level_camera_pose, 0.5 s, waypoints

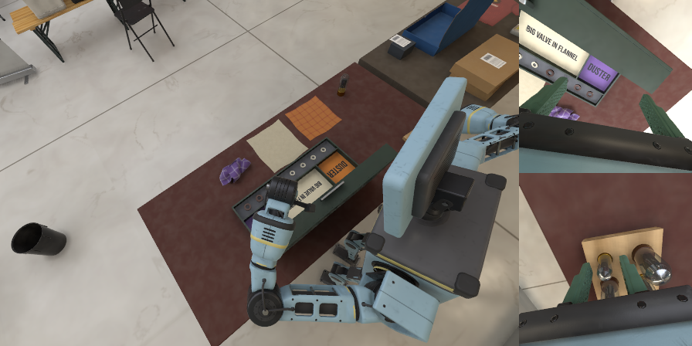R 786 1185 752, 0 100 0, -61 0 80, 42. L 9 835 261, 0 100 0, -54 0 -84, 110. Base. Camera 2036, -8 89 45, 100 9 0
R697796438500600500439500580042 L502709315500600500446500416110 B500500500

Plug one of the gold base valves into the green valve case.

R697796438500600500440500580029
